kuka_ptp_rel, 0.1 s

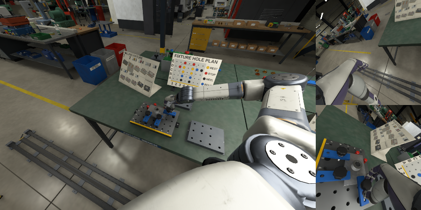R joints 85 74 -109 117 45 -45 59, 502 -326 952, -1 0 -100, 100 9 -1, 26, tips 13 25 124, 24 68 126, 6 66 124, -10 43 56, -22 41 51. L joints -7 75 45 119 80 -95 18, 412 463 1216, 0 0 -100, -100 0 0, 96, tips 15 12 123, 21 -106 124, 4 -106 125, -13 -107 122, -28 -104 102. Torso joints 781. Base. Head -28 47. Camera 121 -39 1492, 61 -32 -73, -47 -88 0

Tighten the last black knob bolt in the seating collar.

R: PTP_REL {A1 -1.35, A2 -2.92, A3 1.63, A4 0.35, A5 -0.98, A6 -9.29, A7 11.49}
R: GRIP(11.2)
L: PTP_REL {A1 -0.02, A2 -0.01, A3 -0.04, A4 0.00, A5 -0.03, A6 0.05, A7 0.00}
